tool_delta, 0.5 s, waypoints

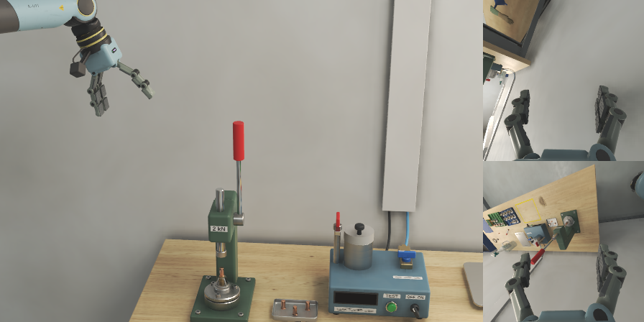R -250 528 1645, 40 92 5, -87 36 33, 104. L -808 924 2106, 77 54 34, -52 21 83, 104. Camera 1084, 0 37 93, 100 1 0

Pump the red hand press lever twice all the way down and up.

R480481552540481425500 L500500500500500500500
